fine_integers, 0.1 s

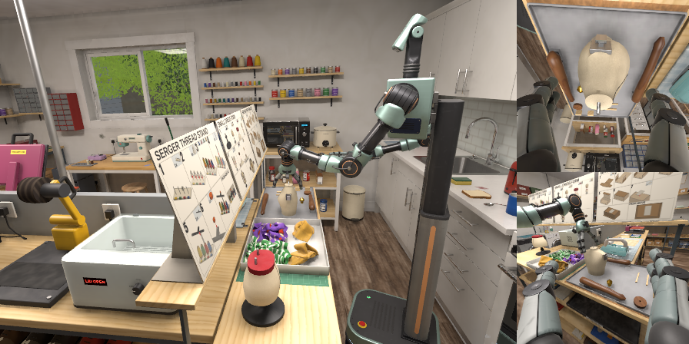R 391 -190 261, 64 77 0, 77 -64 0, 126, tips 0 -75 146, 12 74 147, -12 74 147. L 578 153 172, 12 -32 -94, 93 36 0, 126, tips 0 73 145, 12 -71 147, -12 -72 147. Base. Camera 13 1464 692, 47 -83 -29, -87 -48 -4
39070,-19025,26098,-16993,-7966,-16984,12610,0,-7492,14557,1151,7367,14672,-1152,7366,14673,57765,15344,17179,16075,23423,-2821,12610,0,7278,14550,1152,-7147,14697,-1151,-7229,14691,0,0,0

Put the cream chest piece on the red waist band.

39076,-19049,26092,-16987,-7966,-16989,12610,0,-7487,14560,1151,7360,14675,-1152,7360,14675,58126,14138,13783,16057,23419,-2782,12610,0,7278,14546,1152,-7180,14686,-1152,-7217,14675,-3,2,-2
